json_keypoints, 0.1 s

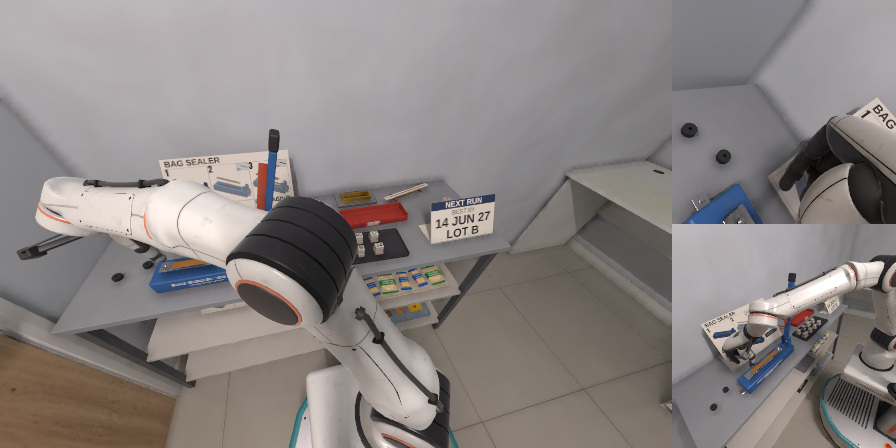R 525 548 941, 9 -6 -99, 92 40 6, 30, tips 21 31 176, 22 102 178, 9 61 105, -14 57 94, -30 55 85. Base. Camera 21 142 1426, 71 -15 -69, -20 -98 0
{"arm": {"points": [513.3, 555.3, 1060.6, 501.9, 538.0, 939.8, 547.3, 557.7, 942.9], "thumb": [21.2, 30.9, 176.3], "index": [21.7, 102.3, 177.8], "middle": [9.1, 61.5, 105.1], "ring": [-13.9, 57.3, 93.6], "little": [-29.9, 55.4, 84.9]}, "base": [0.0, 0.0, 0.000]}

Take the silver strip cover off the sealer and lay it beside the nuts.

{"arm": {"points": [515.3, 513.8, 1056.9, 497.9, 501.6, 936.2, 545.7, 513.8, 938.2], "thumb": [21.3, 30.6, 176.3], "index": [21.6, 102.4, 177.8], "middle": [8.9, 61.8, 104.8], "ring": [-14.0, 57.5, 93.6], "little": [-30.0, 55.8, 85.0]}}
